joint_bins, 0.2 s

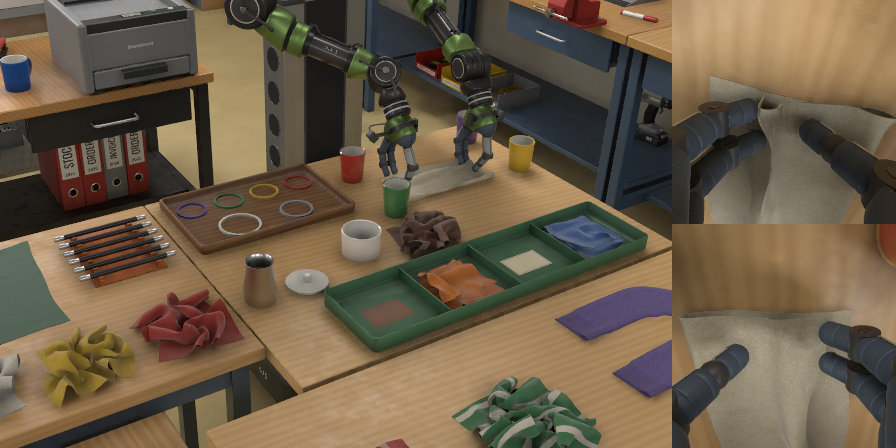R joints -46 -14 86 -38 -48 -113, 330 -33 36, 0 1 -100, -100 0 0, 47, tips 0 -33 145, 12 31 146, -12 31 146. L joints -5 -22 88 1 -29 -171, 337 181 18, -4 -12 -99, 100 5 -5, 24, tips 0 19 145, 12 -25 147, -12 -19 147. Torso joints 834. Base. Camera 1860 -1159 1003, -73 46 -50, 52 85 1

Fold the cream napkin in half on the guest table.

128 128 128 128 128 128 97 128 128 128 128 128 128 128 128 128 128 129 126 128 129 128 48 128 128 128 128 128 128 128 128 128 128 128 128 128
